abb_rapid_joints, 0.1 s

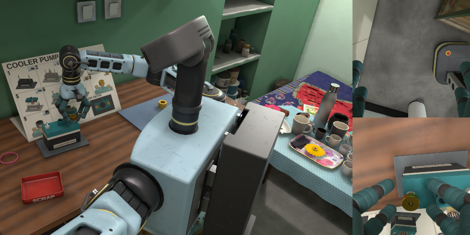R joints 86 36 -79 80 -95 99 165, 549 -187 133, 0 0 -100, 52 85 0, 38, tips 18 -27 131, 19 27 131, -19 27 131, -19 -28 131. L joints 30 119 -26 111 -64 88 -83, 337 472 221, 0 0 -100, 0 -100 0, 112, tips 19 66 131, 19 -66 131, -19 -66 131, -19 66 131. Torso joints 633. Base. Camera -160 576 811, 32 -78 -55, -89 -44 11
T_ROB_R: MoveAbsJ [86.4,35.7,-78.5,79.7,-94.8,98.6,164.8], vmax, fine, tool0;
T_ROB_R: g_MoveTo 38.4;
T_ROB_R: Set_thumb [18.2,-27.3,130.8];
T_ROB_R: Set_index [18.6,27.3,131.1];
T_ROB_R: Set_middle [-18.6,27.2,130.7];
T_ROB_R: Set_ring [-18.6,-27.5,131.3];
T_ROB_L: MoveAbsJ [30.3,119.4,-25.8,111.1,-63.7,87.9,-83.5], vmax, fine, tool0;
T_ROB_L: g_MoveTo 111.7;
T_ROB_L: Set_thumb [18.6,66.1,131.0];
T_ROB_L: Set_index [18.6,-66.1,131.0];
T_ROB_L: Set_middle [-18.6,-66.1,131.0];
T_ROB_L: Set_ring [-18.6,66.1,131.0];
Set_torso [632.6];
Set_base [0.0,0.0,0.0];

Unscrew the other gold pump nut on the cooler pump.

T_ROB_R: MoveAbsJ [86.3,36.0,-78.5,80.1,-94.8,98.6,164.8], vmax, fine, tool0;
T_ROB_R: g_MoveTo 38.1;
T_ROB_R: Set_thumb [18.2,-27.2,130.8];
T_ROB_R: Set_index [18.6,27.0,131.1];
T_ROB_R: Set_middle [-18.6,26.9,130.7];
T_ROB_R: Set_ring [-18.6,-27.5,131.4];
Set_base [0.1,0.0,0.0];
